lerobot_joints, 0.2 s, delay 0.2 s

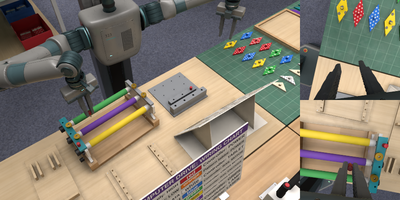R joints 119 55 -93 108 -67 104 47, 520 -319 1087, 0 0 -100, 15 -99 0, 12. L joints 121 83 -89 117 109 -116 -21, 397 498 1059, 0 0 -100, 87 50 0, 45. Torso joints 603. Base. Camera 1224 -379 1902, -58 28 -76, 49 87 -6
{"right_j1.pos": 119.3, "right_j2.pos": 54.8, "right_j3.pos": -92.9, "right_j4.pos": 108.0, "right_j5.pos": -67.0, "right_j6.pos": 104.2, "right_j7.pos": 47.0, "right_grip.pos": 10, "left_j1.pos": 121.2, "left_j2.pos": 83.0, "left_j3.pos": -89.3, "left_j4.pos": 117.2, "left_j5.pos": 109.3, "left_j6.pos": -115.9, "left_j7.pos": -21.4, "left_grip.pos": 35, "t1.pos": 602.6, "forward.pos": 0.0, "left.pos": 0.0, "turn_left.pos": 0.0}

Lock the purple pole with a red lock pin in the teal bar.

{"right_j1.pos": 119.1, "right_j2.pos": 61.2, "right_j3.pos": -93.5, "right_j4.pos": 104.7, "right_j5.pos": -70.5, "right_j6.pos": 107.5, "right_j7.pos": 37.4, "right_grip.pos": 0, "left_j1.pos": 121.3, "left_j2.pos": 82.8, "left_j3.pos": -89.2, "left_j4.pos": 117.1, "left_j5.pos": 109.4, "left_j6.pos": -116.1, "left_j7.pos": -21.4, "left_grip.pos": 35, "t1.pos": 601.5, "forward.pos": 0.0, "left.pos": 0.2, "turn_left.pos": 0.0}
